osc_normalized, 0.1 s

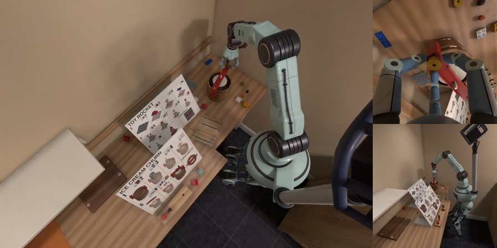R 274 -483 970, 0 0 -100, -14 99 0, 35, tips 0 -26 147, 22 13 147, -22 12 147. Base. Camera 306 299 1861, 13 -35 -93, -97 -24 -4

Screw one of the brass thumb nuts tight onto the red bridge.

[0.001, 0.002, -0.003, 0.000, 0.000, 0.011, 0.67, 0.000, 0.000, 0.000, 0.000, 0.000, 0.000, 0.000, 0.000, 0.000, 0.000, 0.000, 0.000]
